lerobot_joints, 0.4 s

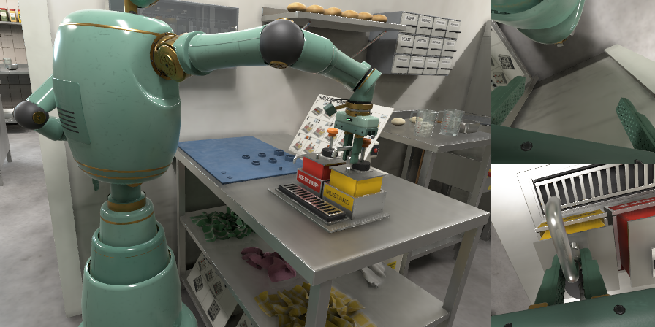R joints 28 100 -39 88 126 -89 38, 334 -621 1013, 0 0 -100, 34 94 0, 19. L joints -50 -6 7 124 25 -80 45, 70 262 711, 1 2 -100, -53 85 1, 110. Torso joints 372. Base. Camera -521 -974 1271, 72 62 -32, 66 -75 5
{"right_j1.pos": 27.8, "right_j2.pos": 99.8, "right_j3.pos": -38.7, "right_j4.pos": 88.1, "right_j5.pos": 125.9, "right_j6.pos": -88.7, "right_j7.pos": 37.5, "right_grip.pos": 17, "left_j1.pos": -50.0, "left_j2.pos": -6.0, "left_j3.pos": 7.3, "left_j4.pos": 124.0, "left_j5.pos": 24.8, "left_j6.pos": -80.2, "left_j7.pos": 44.9, "left_grip.pos": 100, "t1.pos": 371.9, "forward.pos": 0.0, "left.pos": 0.0, "turn_left.pos": 0.0}

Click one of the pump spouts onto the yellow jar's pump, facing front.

{"right_j1.pos": 26.9, "right_j2.pos": 98.8, "right_j3.pos": -39.7, "right_j4.pos": 88.9, "right_j5.pos": 123.1, "right_j6.pos": -86.3, "right_j7.pos": 38.6, "right_grip.pos": 0, "left_j1.pos": -50.0, "left_j2.pos": -6.0, "left_j3.pos": 7.3, "left_j4.pos": 124.0, "left_j5.pos": 24.7, "left_j6.pos": -80.2, "left_j7.pos": 44.9, "left_grip.pos": 100, "t1.pos": 371.9, "forward.pos": 0.0, "left.pos": 0.0, "turn_left.pos": 0.0}
